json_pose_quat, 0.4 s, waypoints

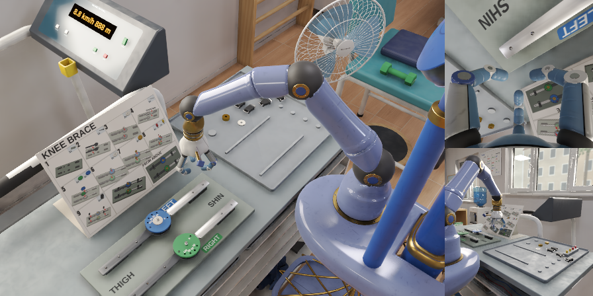R 529 229 83, 1 0 -100, 90 43 1, 40, tips 0 -28 132, 24 14 133, -24 14 133. Base. Camera -133 888 1138, 44 -53 -72, -76 -65 1
{"arm": {"position": [0.529, 0.229, 0.083], "rotation": [0.002, 0.533, 0.846, 0.003], "gripper": 0.040, "thumb": [0.000, -0.028, 0.132], "index": [0.024, 0.014, 0.133], "middle": [-0.024, 0.014, 0.133]}, "base": [0.000, 0.000, 0.000]}

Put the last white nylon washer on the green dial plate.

{"arm": {"position": [0.557, 0.086, 0.077], "rotation": [0.001, 0.518, 0.855, 0.002], "thumb": [0.000, -0.027, 0.132], "index": [0.025, 0.014, 0.133], "middle": [-0.025, 0.014, 0.132]}}
